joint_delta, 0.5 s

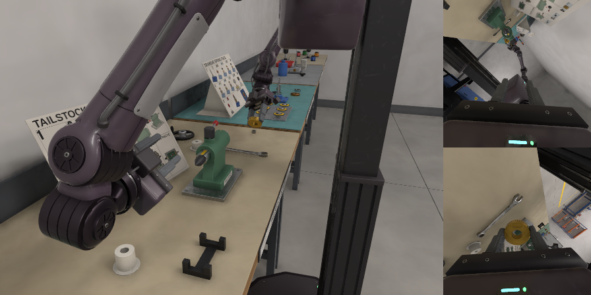R joints 50 86 -113 107 -17 31 54, 229 -254 110, 1 77 -64, -75 43 50, 52. L joints 82 75 -147 62 -20 113 -37, 288 446 270, -9 -100 0, 71 -6 71, 40. Torso joints 931. Base. Camera 61 931 494, 23 -90 -38, -97 -25 0

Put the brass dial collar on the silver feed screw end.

R406353541397693661637490 B500500500
